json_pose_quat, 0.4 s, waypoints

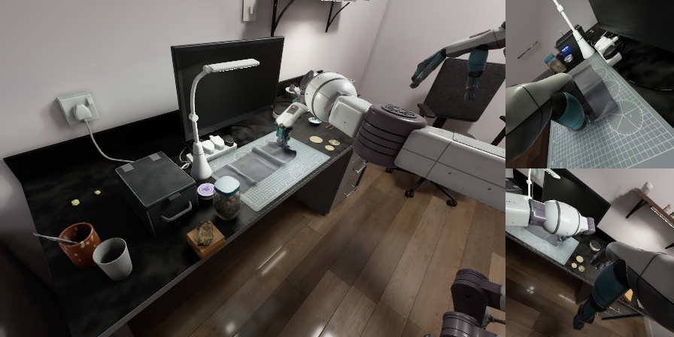R 571 -109 335, 0 0 -100, 100 0 0, 119, tips 21 -14 152, 30 130 154, 6 130 155. L 962 96 40, -1 0 -100, 0 -100 0, 0, tips 17 -49 153, 26 -60 154, 6 -63 154. Camera 499 784 530, 53 -59 -61, -71 -70 6
{"right": {"position": [0.571, -0.109, 0.335], "rotation": [0.000, 0.707, 0.707, 0.000], "gripper": 0.119, "thumb": [0.021, -0.014, 0.152], "index": [0.030, 0.130, 0.154], "middle": [0.006, 0.130, 0.155]}, "left": {"position": [0.962, 0.096, 0.040], "rotation": [0.001, -1.000, 0.001, 0.007], "gripper": 0.000, "thumb": [0.017, -0.049, 0.153], "index": [0.026, -0.060, 0.154], "middle": [0.006, -0.063, 0.154]}}

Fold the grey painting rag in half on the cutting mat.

{"right": {"position": [0.571, -0.109, 0.336]}, "left": {"position": [0.962, 0.071, 0.033], "rotation": [-0.001, -1.000, 0.002, 0.001], "thumb": [0.024, -0.076, 0.143], "index": [0.028, -0.045, 0.148], "middle": [0.007, -0.056, 0.151]}}
